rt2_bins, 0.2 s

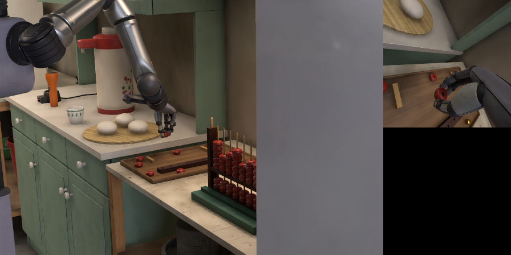R 450 -257 102, 0 0 -100, 99 13 0, 17, tips 12 25 104, 20 56 105, 5 54 105, -9 36 47. Base. Camera -1053 -1510 628, 77 59 -25, 60 -80 -3

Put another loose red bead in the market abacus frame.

0 120 111 152 128 128 117 248 128 128 128 128 128 128 128 128 128 128 128 128 128 128 128
